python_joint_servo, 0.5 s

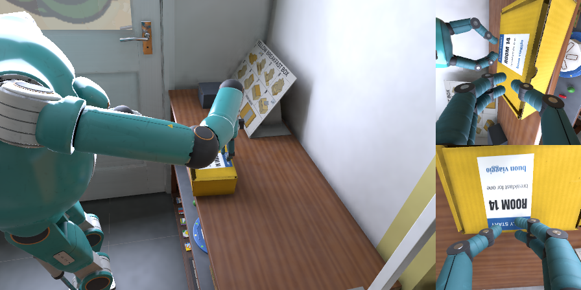R joints 74 35 -62 75 71 -88 -21, 536 -115 857, 5 -1 -100, 28 96 0, 19, tips 0 -19 145, 12 17 146, -12 17 147. L joints 14 2 -45 117 -27 -69 37, 427 -41 871, 84 -24 -49, -48 8 -87, 7, tips 0 13 145, 12 -11 146, -12 -12 146. Torso joints 486. Base. Camera 88 -826 1533, 40 69 -61, 89 -44 8
right.servo_j([1.284, 0.607, -1.082, 1.317, 1.235, -1.541, -0.368])
right.gripper.move(0.019)
right.move_thumb(0.000, -0.019, 0.145)
right.move_index(0.012, 0.017, 0.146)
right.move_middle(-0.012, 0.017, 0.147)
left.servo_j([0.245, 0.039, -0.790, 2.049, -0.472, -1.201, 0.647])
left.gripper.move(0.007)
left.move_thumb(0.000, 0.013, 0.145)
left.move_index(0.012, -0.011, 0.146)
left.move_middle(-0.012, -0.012, 0.146)
torso.move(0.486)
base.move(0.000, 0.000, 0.000)

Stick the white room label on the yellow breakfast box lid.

right.servo_j([1.271, 0.580, -1.093, 1.270, 1.220, -1.515, -0.388])
right.gripper.move(0.026)
right.move_thumb(0.000, -0.022, 0.145)
right.move_index(0.012, 0.020, 0.146)
right.move_middle(-0.012, 0.021, 0.146)
left.servo_j([0.201, 0.400, -0.572, 2.273, -0.130, -1.035, 0.581])
left.move_index(0.012, -0.012, 0.146)
left.move_middle(-0.012, -0.011, 0.146)
